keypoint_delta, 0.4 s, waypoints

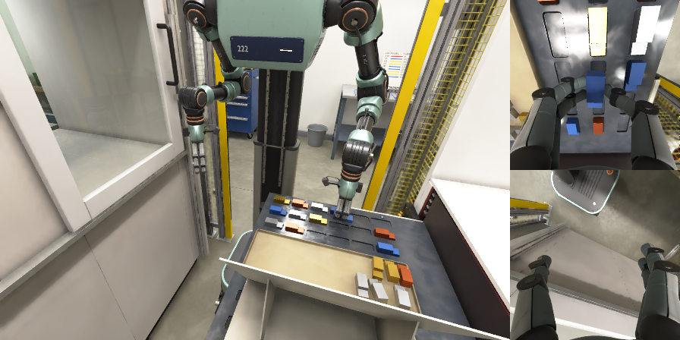R -204 427 794, 0 100 0, 22 0 -98, 126, tips 0 -75 146, 12 74 147, -12 74 147. L 311 543 633, 0 100 0, 37 0 93, 20, tips 0 19 145, 12 -18 146, -12 -17 146. Base. Camera 620, 1 51 86, 100 -2 0

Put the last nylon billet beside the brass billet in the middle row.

R500500500t500500500i500500500m500500500 L500527506492500487506501513t500482492i500515494m500515494
